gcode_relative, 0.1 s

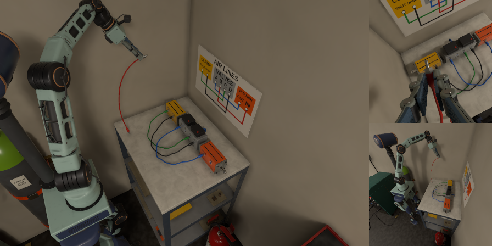R 465 363 1364, 55 -12 -83, -21 -98 0, 13. Base. Camera 132 -599 1947, 37 59 -72, 86 -51 2

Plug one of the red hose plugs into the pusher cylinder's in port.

G91 G1 X0.2 Y-2.1 Z-3.9 A0.0 B0.0 C0.0 S0.2
